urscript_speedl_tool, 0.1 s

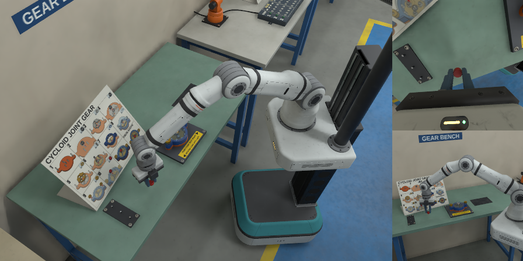R -181 1118 640, 0 100 0, 76 0 64, 21. Base. Camera 1199, 0 78 63, 100 0 0

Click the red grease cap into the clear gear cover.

speedl(in_tool([0.112, 0.185, -0.094, 0.01, 0.00, -0.11]), a=5)
rq_move(254)
set_base([0.000, 0.000, 0.00])
